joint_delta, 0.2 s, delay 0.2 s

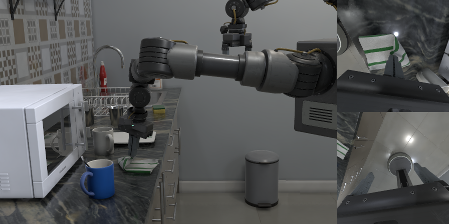R joints 151 -13 -131 89 -27 60 -155, 454 53 321, 0 0 -100, 0 -100 0, 110. L joints 106 53 -119 91 -67 0 59, 576 458 55, 20 6 -98, 91 35 21, 2. Torso joints 710. Camera -552 1252 482, 74 -63 -21, -65 -76 -3

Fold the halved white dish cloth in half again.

R500500500500500499500500 L506601493643526422401499
